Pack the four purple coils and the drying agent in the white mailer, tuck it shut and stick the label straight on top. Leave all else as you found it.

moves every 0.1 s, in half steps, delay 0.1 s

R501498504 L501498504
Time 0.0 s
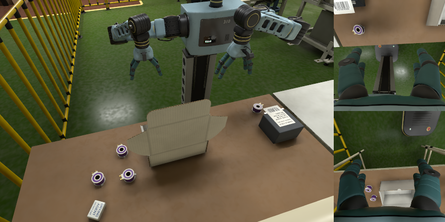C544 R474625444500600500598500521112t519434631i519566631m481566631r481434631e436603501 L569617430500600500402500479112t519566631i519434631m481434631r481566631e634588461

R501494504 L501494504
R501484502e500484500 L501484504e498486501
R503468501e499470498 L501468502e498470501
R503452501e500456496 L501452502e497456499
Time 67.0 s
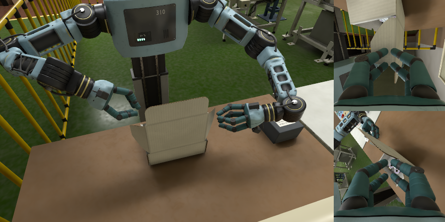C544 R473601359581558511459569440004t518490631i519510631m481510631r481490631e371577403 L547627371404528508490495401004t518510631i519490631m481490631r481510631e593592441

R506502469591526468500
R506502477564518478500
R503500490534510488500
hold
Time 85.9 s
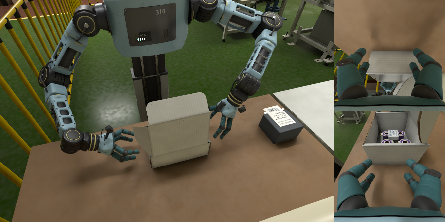C544 R463659367585547524527500404070t519457631i519543631m481543631r481457631e382613421 L546657390453587486527500404098t518557631i519443631m481443631r481557631e604584462

L501500502
hold
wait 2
R490466483498490493500t500513500i500488500m500488500r500512500 L519470493497512520500t500488500i500512500m500512500r500488500
R481434464497480489500 L535440485492522539500
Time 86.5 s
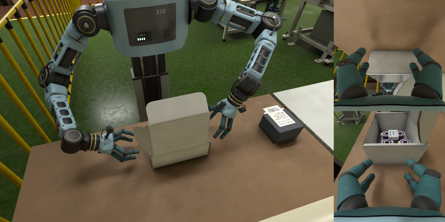C544 R463659367585547524527500404069t519457631i519543631m481543631r481458631e382613420 L547657390452587487526500404097t518557631i519443631m481444631r481556631e604584463

R475408448496472484500t500512500i500488500m500488500r500512500 L548418476486528554500t500488500i500511500m500512500r500488500
R478404444494470482500t500504500i500493499m500493499r500507499 L546412469482530559500t500488500i500511500m500512500r500488500
R495406447494470482500t500515497i500477494m500477494r500523494 L531414461482532561500t500488500i500511500m500512500r500488500
R517412451494470482500t500505499i500493499m500493499r500507499 L513416452482532561500t500488500i500511500m500512500r500488500
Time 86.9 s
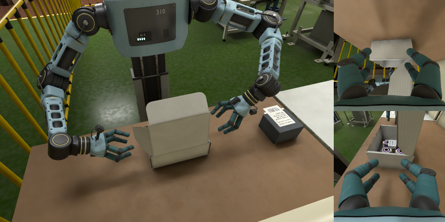C544 R459644359585540535541495409042t519471631i519529631m481529631r481471631e387611409 L554644386428568491511498401065t518539631i519458631m481459631r481541631e604584462

R541420455496470482500t500514496i500480494m500480494r500520494 L490422444482530561500t500495500i500511500m500511500r500489500
R556428461496472482500t500493502i500509503m500509503r500491503 L472432441483528557500t500495500i500505500m500505500r500495500
R561444479497480487500i500510503 L459450452486522544500t500496500i500505500m500504500r500495500
R561464498496486491500 L449468466492514529500t500496499i500506499m500506499r500494499
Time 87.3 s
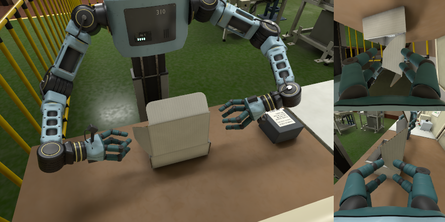C544 R466631351581532549555488417024t519478630i519519629m481519629r481482629e399609397 L552631376408540500495489401046t518531631i519468631m481470631r481531631e598591449

R556480515m500506501 L443484483496508515500t500488497i500519495m500519495r500481495
R553492527r500497500 L438494494t500499500i500502500m500501500r500499500
R548498531498500499500e504510507 L440500501496500501500t500503501r500504501
R541502534494502498500 L447504506492500498500
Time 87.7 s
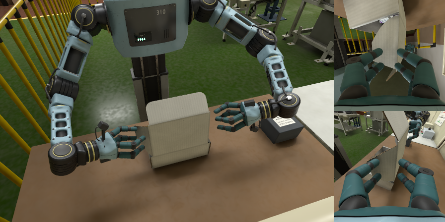C544 R476628353580531552558485420039t519472631i519527631m481528631r481472631e403610396 L542628373405531504491486401030t518524630i519478630m481478630r481521630e595593445

R529506532485502496500 L459508514485500496500
R514512535475500493500 L471512523475500493500m500497500r500502500
R503516536465500491500t499501500 L482514530465500491500
R496518538459500489500 L487516534459500489500r500501500
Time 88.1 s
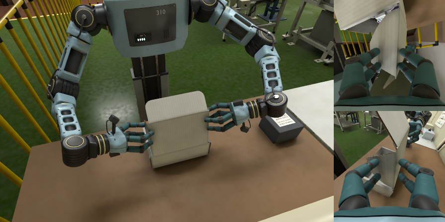C544 R480629358580534549557476422040t519471631i519527631m481528631r481472631e399612401 L536630375406534501491476403039t518528631i519473631m481472631r481528631e597594450

R492522537456500488500t499501500 L489520534457500489500
R491524535456500486500t500501500 L488524536456500488500
R491526535456500486500 L489528534456500488500m500501500r500499500e517492546
R491526535456500488500 L489528532456500488500r500498500
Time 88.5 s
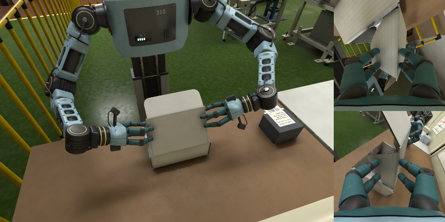C544 R479633364583539539555453431040t518472631i519528631m481528631r481472631e392615409 L534633380408539491489453412040t518528631i519473631m481471631r481530631e600593459

R492528531456500488500 L492530531456500488500r500497500
R492528529457500489500i500500499 L492530529456500488500
R495530526457500489500 L493530527457500489500r500496500
R496530524459500489500i500499499 L494528523459500489500
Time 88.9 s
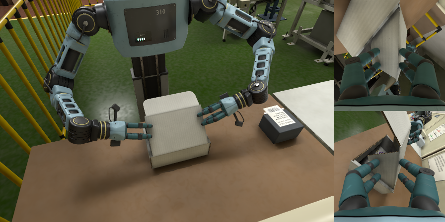C544 R478638369586542528551433446040t518472631i519529631m481528631r481472631e387616418 L533639385411542480485433428040t518528631i519473631m481472631r481531631e602592466

R497522518473500493500i500499500 L495520517473500493500r500495500
R497510510486500496500t501501500
Lr500495499
R499500502 L499500502498500499500r500495499
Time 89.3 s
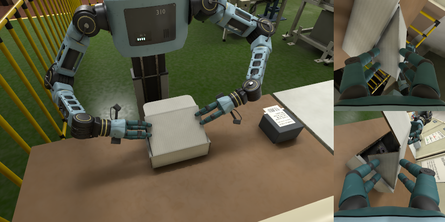C544 R477641371588542522548423457040t519472631i519529631m481528631r481472631e385617422 L532642387413542474482423438040t518528631i519473631m481472631r481530632e602592469

hold
L499500504m500501501r500495499
hold
R494494498504500501500i500498500 Lr500494499
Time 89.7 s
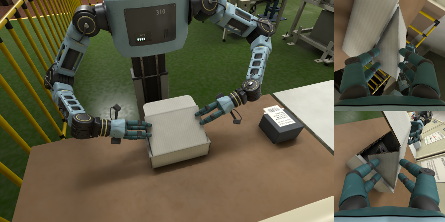C544 R477641371588542522548423457040t519472631i519529631m481528631r481472631e385617422 L532642387413542473482423439040t518528631i519473631m481472631r481529631e602592469

R481486493512500501500t500501499
R460480485517498505500i500499500
R442478478515498506500t499500500
R445470481500486508500i500501500 Lm500500499
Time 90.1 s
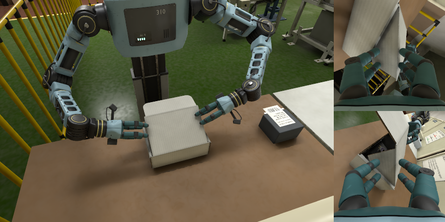C544 R472639369587543526550428452038t519473630i519527631m481528631r481472631e384615420 L532642387413542474482423439040t518528631i519473631m481472632r481529631e602592469

R470454494477470510500
R504438509455452513500 Lr500493498
R532428521438440515500
R544424528429434516500
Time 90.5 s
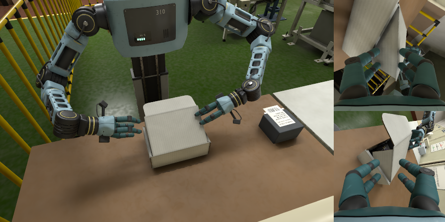C544 R470630369576555535563425480039t518472631i519528631m481528631r481472631e384610412 L532642387413542474482423439040t518528631i519473631m481472631r481528631e602592469

R549418532425430517500 Lm500501500
R549418532425430517500
R549422534427428516500
R549436534432426515500
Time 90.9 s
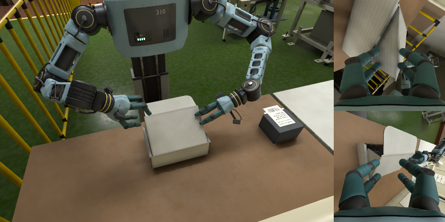C544 R478617374555577533566436540039t518472631i519528631m481528631r481472631e392606399 L532642387413542474482423439040t518528631i519473631m481472631r481528631e602592469

R552452537438424516500e566450422
R556472538446420517500e566434422 Lr500495499
R560490539452416518500e568420425 Lm500501500
R563510542459412522500e578418432
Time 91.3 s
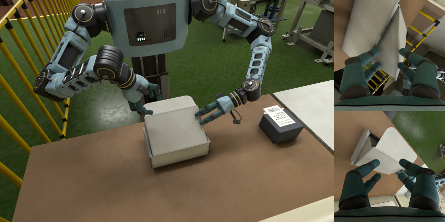C544 R487612380533591525541463583039t518472631i519528631m481528631r481472631e403596386 L532642387413542474482423439040t518528631i519473631m481472631r481528631e602592469

R567526545465408524500e595420440
R566538547468406527500e609432455 Lr500495500
R568544547472406528500e619430465
R554538539477424523500e605444480 Lm500501500
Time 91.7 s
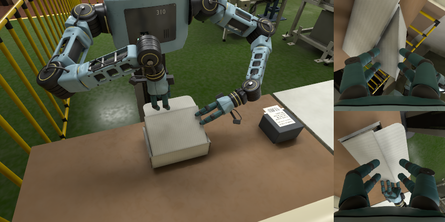C544 R498618388506598516493484598039t518472631i519528631m481528631r481472631e421583377 L532642387413542474482423439040t518528631i519473631m481472631r481528631e602592469

R531522525486454515500
R511508511493480504500 Lr500495499
R499502504
hold
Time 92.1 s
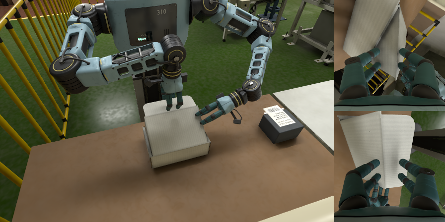C544 R502621390497599510473489596039t518472631i519528631m481528631r481472631e429579376 L532642387413542474482423439040t518528631i519473631m481472631r481528631e602592469

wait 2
Lr500496499
hold
Rt500497500i500502500m500502500r500498500
R496510501t500485500i500514500m500514500r500486500
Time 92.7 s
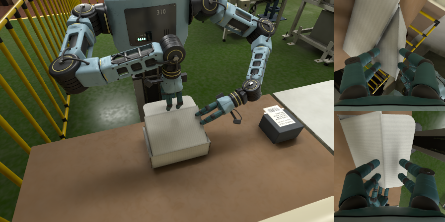C544 R502621390497599510473489596040t518472631i519528631m481528631r481472631e429579376 L532642387413542474482423439040t518528631i519473631m481472631r481528631e602592469

R495524503i500515500m500515500r500485500 Lr500496499
R495536503498500499500
R495542503496500499500
R495544503486500496500i500502500r500498500
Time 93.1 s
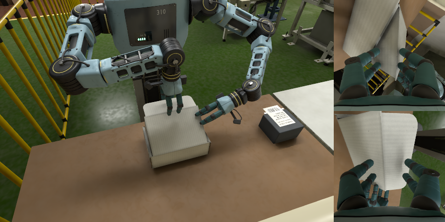C544 R502625390497599510473490596067t518458631i519542631m481542631r481458631e428581377 L532642387413542474482423439040t518528631i519473631m481472631r481528631e602592469

R497544503473500493500 Lr500497499
R497532503473500493500 L508492500506500502500
R497518503 L525484500514500504500
L551480501518500503500r500500501
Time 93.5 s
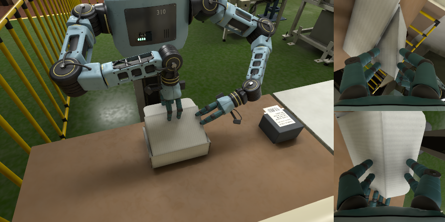C544 R502632390500600497473503596069t518458631i519543631m481544631r481457631e427583377 L533642387413542474482424437040t518528631i519473631m481472631r481526630e603591469

L574484501518502503500m500499500r500502501
L570496471508506492500r500503501
Rm500499500 L546510427495512480500
L520522385482518468500
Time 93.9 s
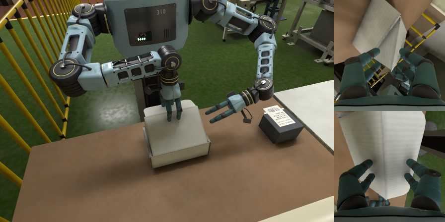C544 R502632391501600496473504596069t518458631i519543631m481544631r481457631e427583377 L544640385413544479480429432040t518528631i519473631m481472631r481527631e602591466

L504528362473522460500
L492530359471524455500
L482532367469526452500
L458536394469526452500
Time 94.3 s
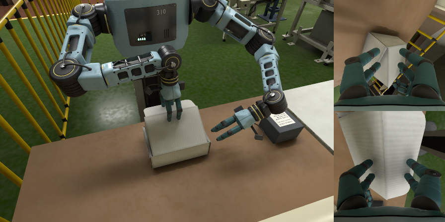C544 R502632390501600496473504596070t518458631i519544631m481544631r481457631e427583377 L546645363421559483457428446040t518528631i519472631m481471631r481528631e593596444

Ri500499500 L431544424471528453500
L400552457471530453500
Rm500498500 L375556481473532453500e448500445
L391544496478524465500e461498461
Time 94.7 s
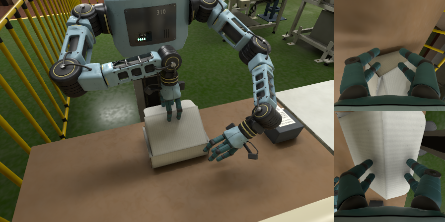C544 R502632390501600496473504596070t518458631i519543631m481544631r481457631e427583377 L535654351436576485431436467040t518528631i519472631m481471631r481528631e583596431

Ri500499500 L431524502487514480500e476498475
hold
hold
hold
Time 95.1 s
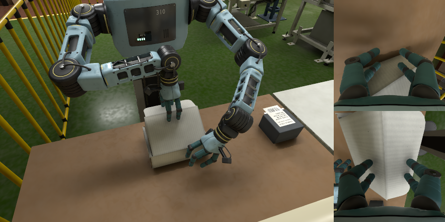C544 R501632390501600496473504596069t518458631i519543631m481543631r481457631e427583377 L524659350445582485421442478040t518528631i519472631m481471631r481528631e580595428

hold
L499502512
R500500500496500499500 L500504523
R501506496485500496500m500499501 L499504527
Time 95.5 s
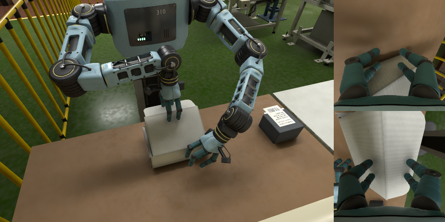C544 R501632390501600496473504596069t518458631i519543631m481543631r481457631e427583377 L524659352445582484421442478040t518528631i519472631m481471631r481528631e581596429

R505514491472498490500 L498500524
R507522483466498489500
R509528475470498490500
R510528472i500497501m500496500 Lm500501500
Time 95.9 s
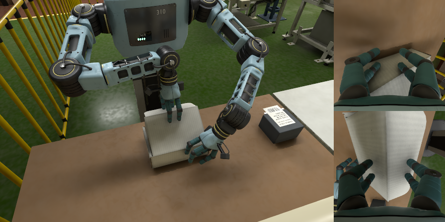C544 R502635388505598482473519594071t518458631i519545631m481545631r481457631e426583377 L524659354445582484421442478040t518528631i519472631m481471631r481528631e583596431

R510526472494500498500
R506524479498502499500i500495501m500495500 L499498504500498500500
R504524486494502498500m500495500
R501524498485500496500i500495500m500495500
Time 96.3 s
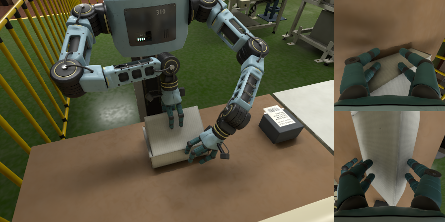C544 R504639384507597477473524593071t518458631i519545631m481545631r481457631e427584377 L524659354445582484421442478040t518528631i519472631m481472631r481528631e583596431

R495524509479500492500m500495500
R493524517485500494500m500495500
R493522517497500497500i500496500
R496522514514500504500
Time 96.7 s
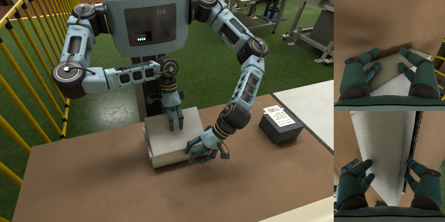C544 R503643385509595469474532591069t518458631i519542631m481542631r481457631e426586378 L524659354445582484421442478040t518528631i519472631m481472631r481528631e583596431

R495522509527500507500
R496522507536500512500t501501500
R497518505543500511500m500498500
R497514505544500512500i500501500m500499500r500501500
